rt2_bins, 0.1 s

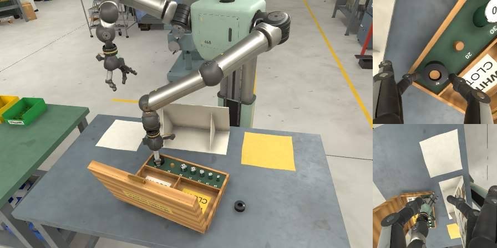R 499 -323 381, 0 0 -100, -99 -13 0, 49, tips 0 -34 145, 23 102 129, 0 33 147, -23 102 129. L 554 -102 58, 0 1 -100, 75 66 0, 56, tips 0 38 145, 23 -90 140, 0 -36 147, -23 -92 138. Base. Camera 1169 538 919, -64 -47 -61, -55 83 -7

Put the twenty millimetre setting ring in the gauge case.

0 128 128 128 128 128 128 156 128 128 128 128 128 128 128 128 128 128 128 128 127 134 137 128 128 126 131 128 130 128 128 123 124 128 127 128 128 128 128 128 128 128
